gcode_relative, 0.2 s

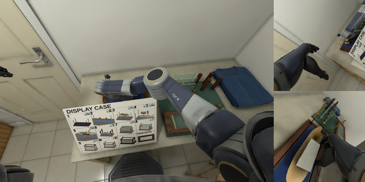R 482 -3 854, -3 -1 -100, 5 -100 1, 45, tips 14 4 125, 15 85 125, 6 45 65, -10 42 57, -22 41 52. L 381 407 1231, 18 -11 -98, -85 49 -21, 96, tips 15 12 123, 21 -106 124, 4 -106 125, -13 -107 122, -28 -104 102. Base. Head -9 56. Camera 103 -8 1546, 54 -8 -83, -15 -99 0

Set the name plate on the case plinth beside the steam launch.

T1 G91 G1 X1.0 Y-0.7 Z-1.5 A0.1 B-0.6 C0.0 S30.4
